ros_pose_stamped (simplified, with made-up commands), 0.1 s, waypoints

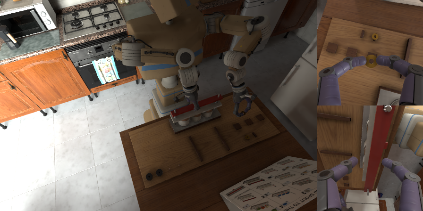R 415 -41 216, -2 17 -99, -100 -10 1, 45, tips 0 -31 146, 0 31 146. L 535 208 147, 51 15 -84, 28 -96 0, 16, tips 0 18 130, 0 -14 131. Base. Camera 860 -330 963, -55 14 -82, 35 94 -7
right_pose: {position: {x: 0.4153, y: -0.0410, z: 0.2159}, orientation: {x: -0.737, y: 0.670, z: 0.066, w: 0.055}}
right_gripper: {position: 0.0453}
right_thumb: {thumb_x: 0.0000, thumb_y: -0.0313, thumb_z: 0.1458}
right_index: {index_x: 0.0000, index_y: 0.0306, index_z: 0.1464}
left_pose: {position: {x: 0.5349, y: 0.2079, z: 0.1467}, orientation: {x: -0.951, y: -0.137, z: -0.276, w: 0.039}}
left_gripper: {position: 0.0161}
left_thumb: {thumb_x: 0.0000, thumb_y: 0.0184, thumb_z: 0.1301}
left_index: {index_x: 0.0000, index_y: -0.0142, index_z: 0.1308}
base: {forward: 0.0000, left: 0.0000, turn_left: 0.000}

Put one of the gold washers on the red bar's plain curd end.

right_pose: {position: {x: 0.4489, y: -0.1033, z: 0.2138}, orientation: {x: -0.797, y: 0.604, z: 0.022, w: 0.016}}
right_thumb: {thumb_x: 0.0000, thumb_y: -0.0319, thumb_z: 0.1458}
right_index: {index_x: 0.0000, index_y: 0.0303, index_z: 0.1464}
left_pose: {position: {x: 0.4809, y: 0.1749, z: 0.1843}, orientation: {x: -0.957, y: -0.100, z: -0.271, w: 0.031}}
left_gripper: {position: 0.0009}
left_thumb: {thumb_x: 0.0000, thumb_y: 0.0145, thumb_z: 0.1283}
left_index: {index_x: 0.0000, index_y: -0.0082, index_z: 0.1280}
base: {forward: 0.0002, left: 0.0001, turn_left: 0.000}
